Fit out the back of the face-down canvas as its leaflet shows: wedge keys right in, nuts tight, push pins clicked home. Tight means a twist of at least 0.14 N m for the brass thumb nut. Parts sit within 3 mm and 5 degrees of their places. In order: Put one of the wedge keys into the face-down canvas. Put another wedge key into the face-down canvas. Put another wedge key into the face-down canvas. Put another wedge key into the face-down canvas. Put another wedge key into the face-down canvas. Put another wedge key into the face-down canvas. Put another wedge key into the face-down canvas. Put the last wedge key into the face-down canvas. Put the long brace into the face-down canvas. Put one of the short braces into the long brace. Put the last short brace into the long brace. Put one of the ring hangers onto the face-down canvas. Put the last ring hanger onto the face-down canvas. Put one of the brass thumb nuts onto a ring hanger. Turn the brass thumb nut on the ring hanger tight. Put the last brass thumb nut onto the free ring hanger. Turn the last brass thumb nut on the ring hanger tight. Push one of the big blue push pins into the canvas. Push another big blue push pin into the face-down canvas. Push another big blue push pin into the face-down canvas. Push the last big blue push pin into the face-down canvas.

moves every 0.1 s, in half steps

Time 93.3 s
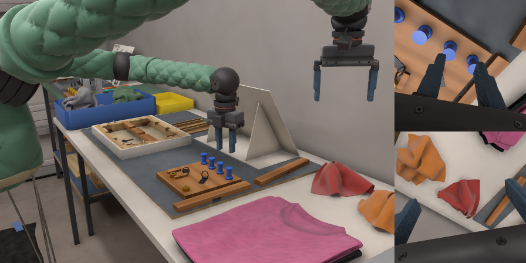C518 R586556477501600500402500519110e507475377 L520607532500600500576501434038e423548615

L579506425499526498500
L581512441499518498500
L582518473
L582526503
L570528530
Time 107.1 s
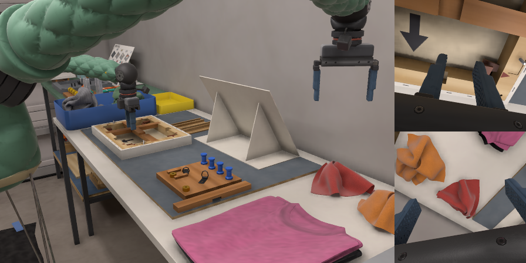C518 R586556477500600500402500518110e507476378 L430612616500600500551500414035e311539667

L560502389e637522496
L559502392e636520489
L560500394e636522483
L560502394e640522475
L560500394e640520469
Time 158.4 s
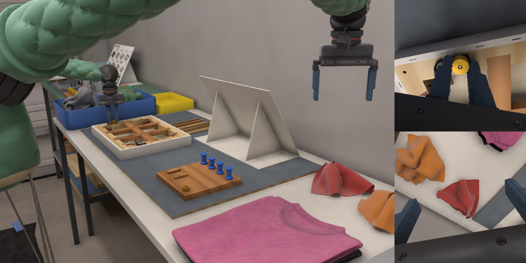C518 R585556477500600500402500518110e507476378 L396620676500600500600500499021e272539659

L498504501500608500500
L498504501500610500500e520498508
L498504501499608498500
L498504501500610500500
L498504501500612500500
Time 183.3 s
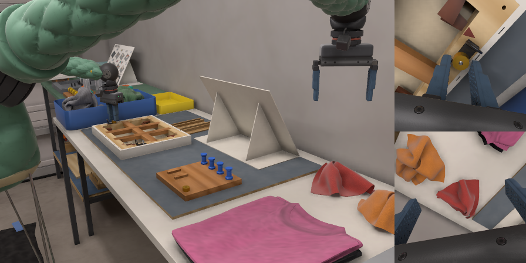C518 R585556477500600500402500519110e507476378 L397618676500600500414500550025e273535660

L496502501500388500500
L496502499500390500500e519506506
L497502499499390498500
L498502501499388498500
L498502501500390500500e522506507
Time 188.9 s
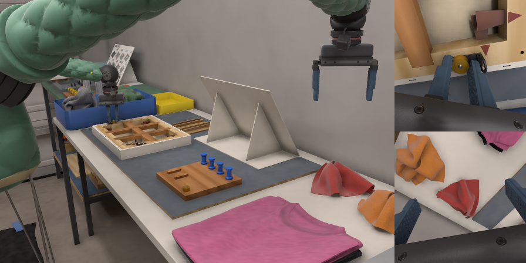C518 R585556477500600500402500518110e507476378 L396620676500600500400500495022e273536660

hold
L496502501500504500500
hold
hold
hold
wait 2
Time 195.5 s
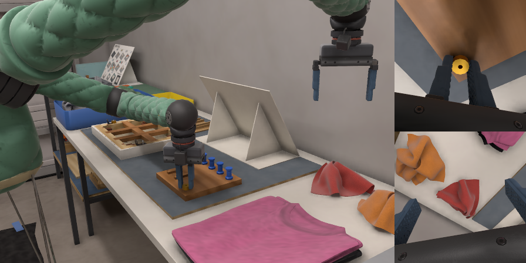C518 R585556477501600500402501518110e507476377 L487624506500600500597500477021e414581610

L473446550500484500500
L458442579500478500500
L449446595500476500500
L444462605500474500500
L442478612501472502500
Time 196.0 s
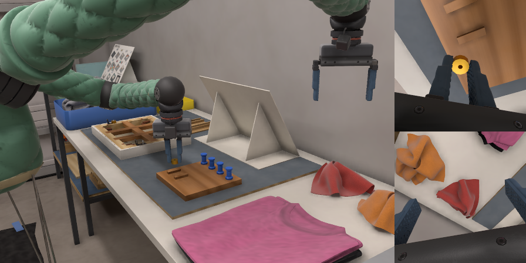C518 R585556477501600500402501518110e507476377 L477610526501600500600499497021e400577627

L442492616501472502500
L445500613500476500500e414494563
L445504613500476500500e411492560
L444504616501474502500
L445504613501476502500
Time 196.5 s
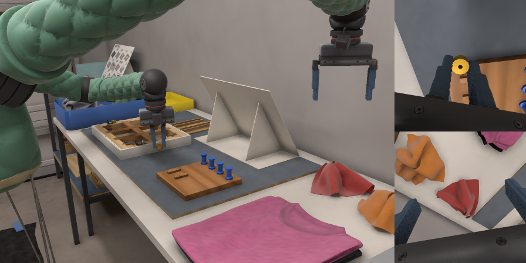C518 R585556477501600500402501518110e507476378 L462609557501600500598499521021e373576646

L444502616500476500500
L441504615500474500500
L442506610500474500500
L445516607500474500500e409486526
L452522596500478500500
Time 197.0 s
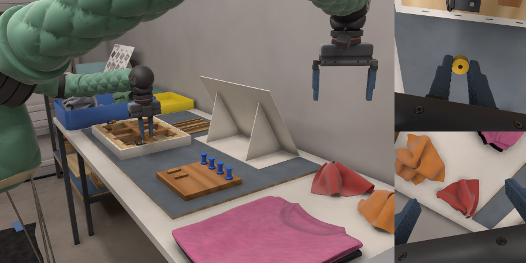C518 R585556477501600500402500518110e507476378 L449610584501600500591499541021e342573657

L462528577501482502500
L473530554500488500500
L486520526500494500500
hold
L498500501
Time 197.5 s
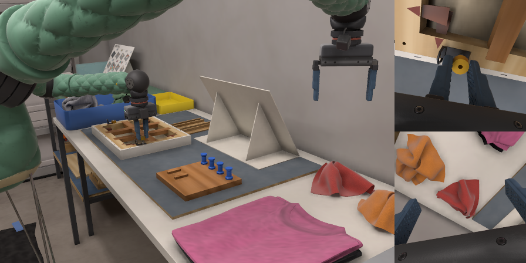C518 R585556477500600500402500519110e507476378 L442616599500600500586500551021e329572659

hold
hold
L496502501
L497506503
L497508503
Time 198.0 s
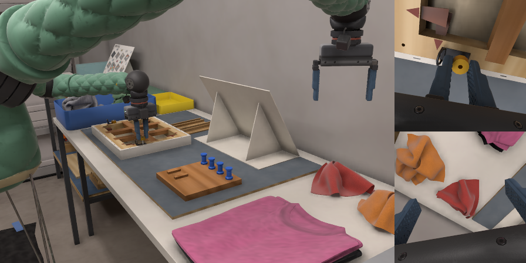C518 R585556477501600500402500518110e507476378 L442617599500600500586500551021e329572659

L498508501
L497506499
L497506499
hold
hold
hold
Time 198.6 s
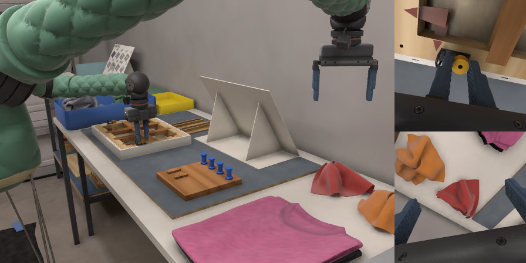C518 R585556477500600500402500518110e507476378 L442618599500600500586500551021e329573659

L496508501
L496516501500508500500
L498514501502546499500
L497506499502588499500
L498502501500608500500e524472508
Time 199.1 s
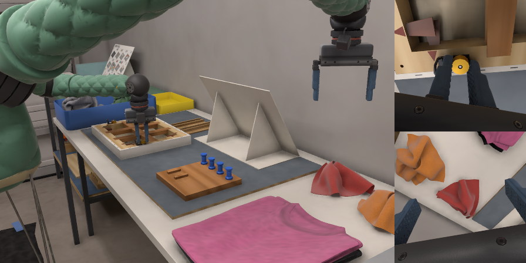C518 R585556477501600500402500518110e507476378 L442620599500600500599500511021e329571659

L498502501500612500500
L498502501500614500500
L498502501500616500500
L498502501500614500500e527474505
L498502501502614499500
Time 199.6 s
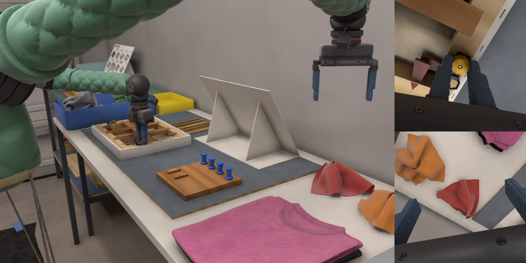C518 R585556477501600500402500518110e507476378 L442620599500600500559500420021e330563662

L498502501502614499500
L498502501500612500500e525476504
L498502501500612500500
L498502501500612500500
L498502501500614500500
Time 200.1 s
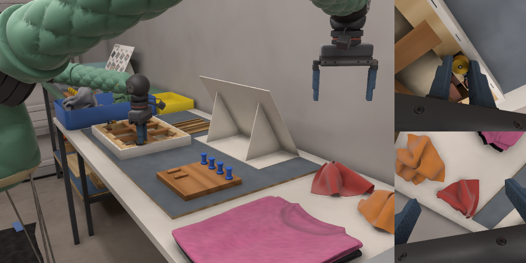C518 R585556477501600500402500518110e507476378 L442620599500600500461500408021e332556664

L498502501500614500500e525476504
L497502499500614500500
L497502499500610500500
L497502499500614500500
L497502499500614500500e524480502
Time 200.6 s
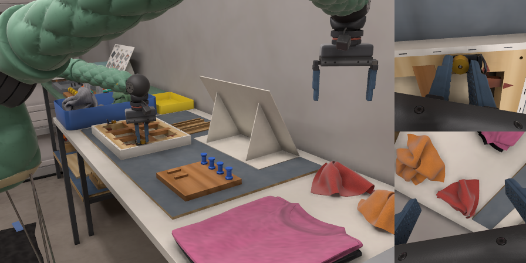C518 R585556477500600500402500518110e507476378 L442620599500600501401500487021e333550665

L497502499500614500500
L497502499500614500500
L497502499500614500500e525482499
L497502499500614500500
L497502499500614500500
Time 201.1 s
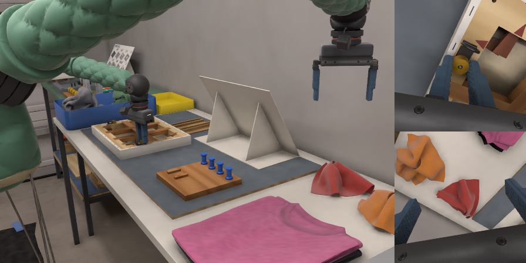C518 R585556477501600500402500518110e507476378 L442620599500600501438500579021e335544666

L497502499500612500500e525484499
L497502499500614500500
L497502499500612500500
L497504499500612500515e527480499
L497504499500580500504
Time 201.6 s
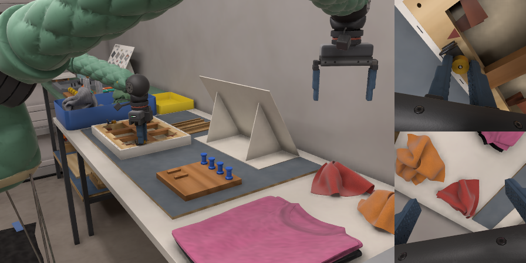C518 R585556477501600500402500518110e507476378 L442620599501600500534500594032e336538666

L498502501500536500500
L496502501
hold
L497494503
L499486503
L499486503502468499500
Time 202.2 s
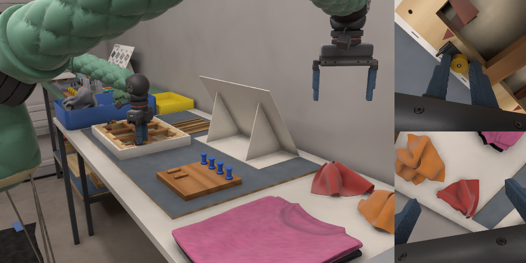C518 R585556477501600500402500518110e507476378 L442619599500600500542500591025e336537666

L498494501502424499500
L498498501499396498500
L496502501499388498500e515524495
L496502501500388500500
L497502499500388500500
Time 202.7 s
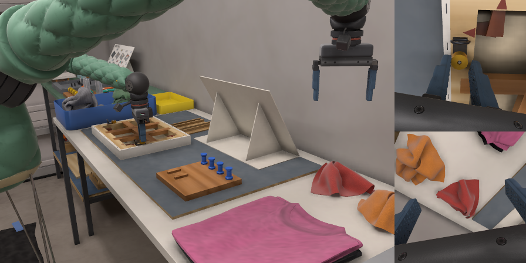C518 R585556477500600500402500518110e507476378 L442618599501600501458500591025e335541666

L497502499500388500500e518520496
L498502501499390498500
L498500501499392498500
L496500499498392501500
L496502501500392500500
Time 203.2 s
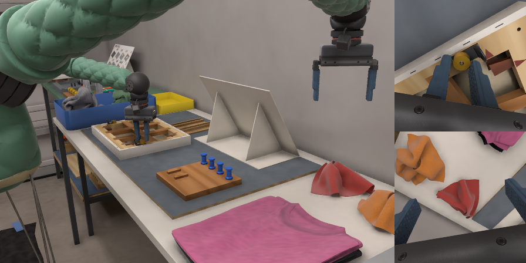C518 R585556477500600500402500518110e507476378 L442618599500600500401500512025e334546666

L498502501500390500500e515522495
L498502501499390498500
L498502501499388498500
L496502499500388500500
L497502499500384500500e517524494
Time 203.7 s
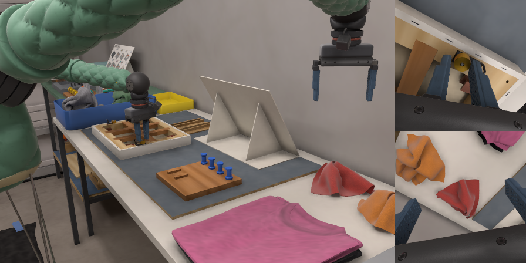C518 R585556477500600500402500518110e507476378 L442618599500600500438500421025e332552664

L497502499500384500500
L498500501500382500500
L496502501500382500500
L496502501500386500500
L497502499500388500500e516526492
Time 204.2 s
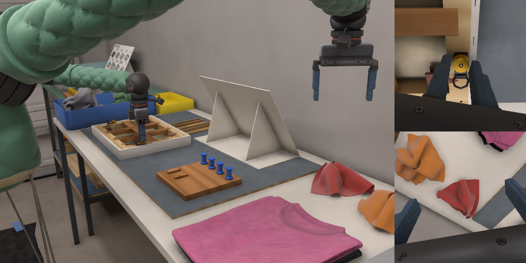C518 R585556477500600500402500518110e507476378 L442618599500600500529500404025e331559663

L497500499500382500500
L498500501500384500500
L498502501500384500500
L498502501500384500500e515530488
L498502501500386500500
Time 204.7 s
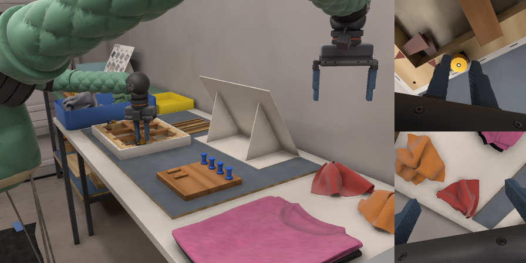C518 R585556477500600500402500518110e507476378 L442618599500600499599500489025e330566661

L497502499500384500500
L497502499500390500500
L496506501500422500500e517524489
L496514501500468500500
L496514501
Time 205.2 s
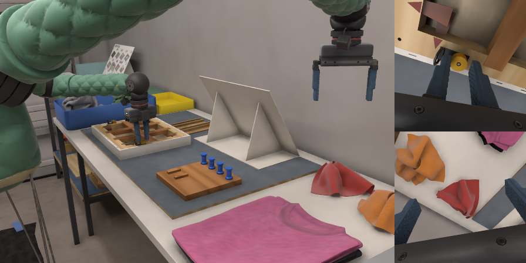C518 R585556477501600500402500518110e507476378 L442618599500600500578500562025e329572659

hold
hold
L498504501502502499500
L496498501
L496496499
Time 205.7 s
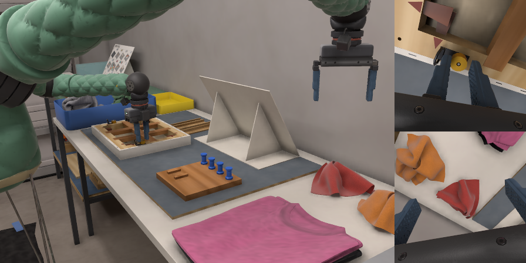C518 R586556477500600500402500518110e507476378 L442618599500600500579500562025e329572659

hold
hold
L498500501
hold
L497502499
L495504498
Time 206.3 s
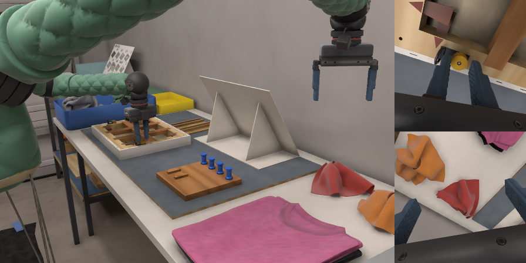C518 R585556477500600500402500518110e507476378 L442618599500600500579500562025e329571659

L496506499
L496508501
L496510501
L497510499
L497506499
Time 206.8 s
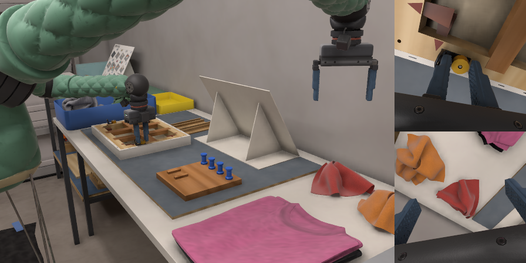C518 R585556477501600500402500518110e507476378 L441620599500600500579499562025e329572659

hold
hold
L498502501500500500488
hold
hold
hold
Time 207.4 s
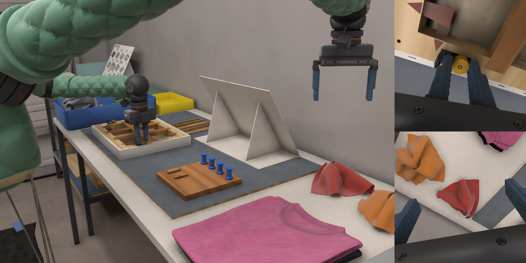C518 R585556477501600500402500518110e507476378 L441620599500600500579500562021e329572659

L498502501500526500500
L498502501500570500500
L498502501500602500500e525476506
L498502501500614500500
L498502501500616500500
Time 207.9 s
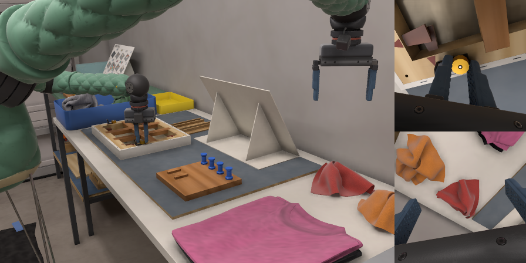C518 R585556477501600500402500518110e507476378 L441620599500600500600500490021e329567661

L496502501500614500500e524472506
L496502501500614500500
L496502501502616499500
L498502501502614499500
L498502501500616500500e527474505
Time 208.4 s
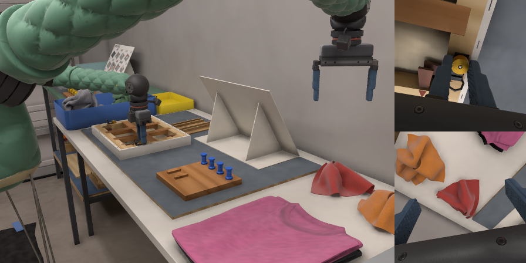C518 R585556477501600500402500519110e507476378 L441620599500600500541500409021e331560663

L498502501500616500500
L496502501500618500500
L496502501500614500500
L496502501500616500500e528478501
L496502501500616500500
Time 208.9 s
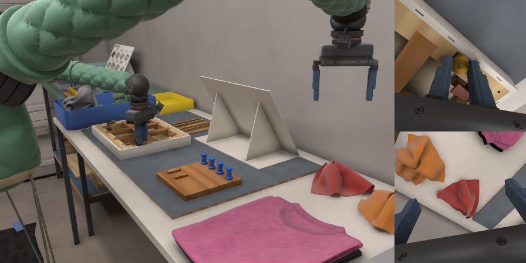C518 R585556477501600500402500518110e507476378 L441620599500600500440500420021e332553664

L496502501500612500500
L496502501500612500500e526480501
L496502501500610500500
L498502501500608500500
L498502501500612500500e526478501
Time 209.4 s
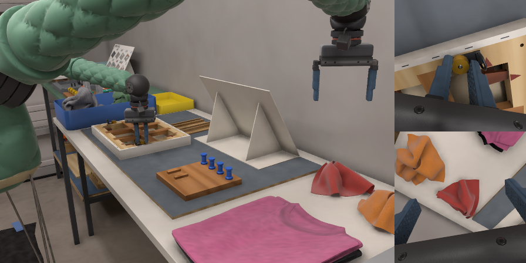C518 R585556477500600500402500518110e507476378 L441620599500600500400500510021e334547665

L498502501500612500500
L496502501500612500500
L496502501500612500500
L496502501500612500500e525482499
L498502501499608498500
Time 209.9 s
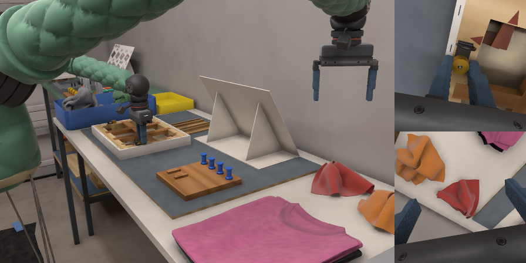C518 R585556477500600500402500519110e507476378 L441620599500600500457500590021e335541666

L498502501499610498500
L498502501500610500500e527482499
L498502501502610499514
L498502501502582499504
L498502501500538500500
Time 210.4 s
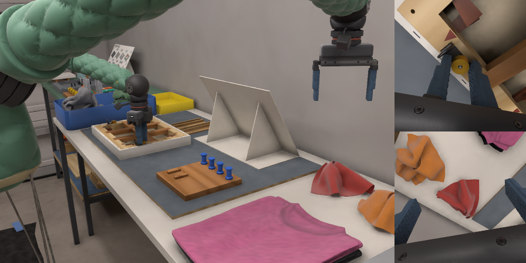C518 R585556477500600500402500518110e507476378 L441620599500600500540500591034e336537666

L498498501
L496490499
L496488501502470499500
L498494501500428500500e518506498
L497500499500400500500
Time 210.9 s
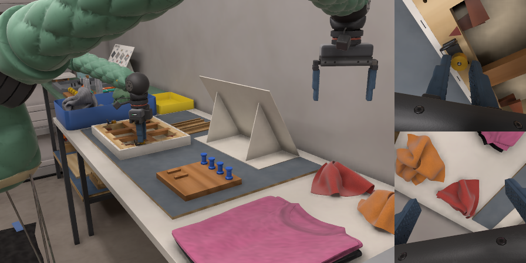C518 R585556477501600500402500519110e507476378 L441618599500600500509500600025e336536666

L498500501500392500500
L497500499499390498500
L496502499499390498500
L496502501500390500500e517522494
L498502501500388500500
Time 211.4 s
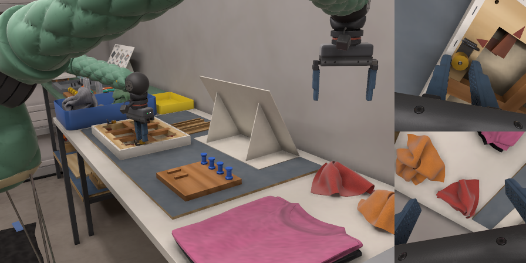C518 R585556477501600500402501518110e507476378 L441618599500600500420500560025e335542666

L498502501500390500500
L497502499500390500500
L498500501500392500500e516518496
L496502501499392498500
L496502501499388498500
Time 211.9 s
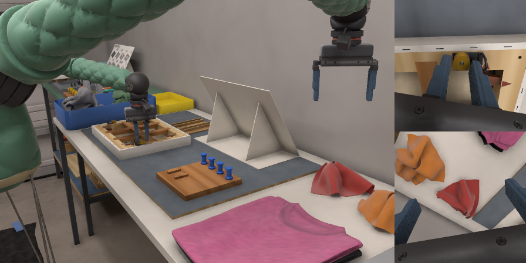C518 R585556477500600500402500518110e507476378 L441618599500600500407500464025e333547666

L496502499500390500500
L498500501500392500500
L497502499500390500500e519522493
L498502501500388500500
L497502499500390500500
